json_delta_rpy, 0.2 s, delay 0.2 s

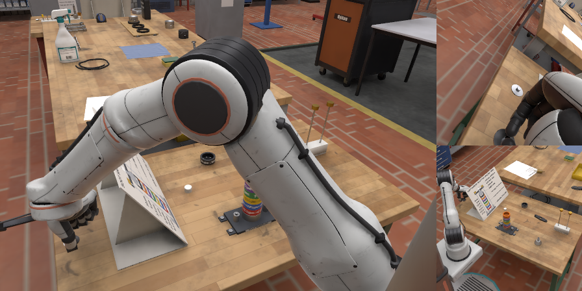R 550 439 57, 0 0 -100, 100 4 0, 0, tips 24 53 154, 26 79 157, 9 63 96, -14 58 86, -30 57 78. Base. Camera -100 295 725, 78 -30 -55, -34 -94 3

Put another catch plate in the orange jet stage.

{"arm": {"position": {"x": -1.0, "y": 3.5, "z": 39.9}}}
